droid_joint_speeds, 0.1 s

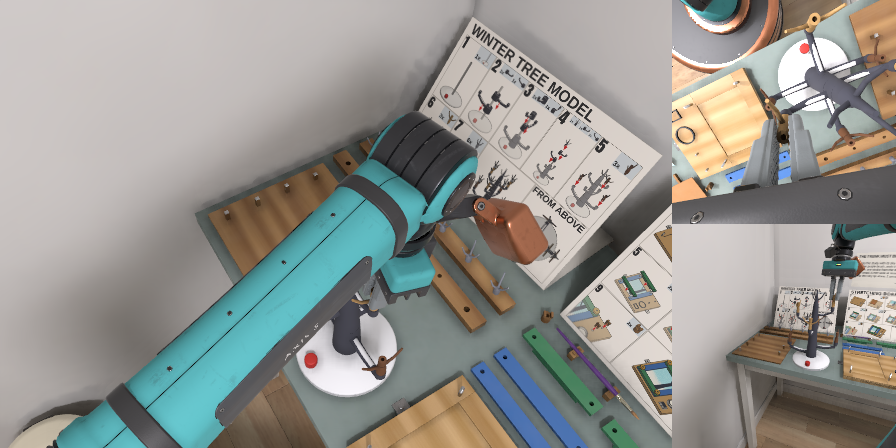R joints 44 -15 100 4 102 29, 367 -271 285, -5 14 -99, 95 31 0, 11. Base. Camera 16 -215 925, 58 -1 -81, -2 -100 0

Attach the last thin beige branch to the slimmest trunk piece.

[-0.01, 0.02, 0.01, 0.00, -0.03, 0.00, 1.00, 0.000, 0.000, 0.00]
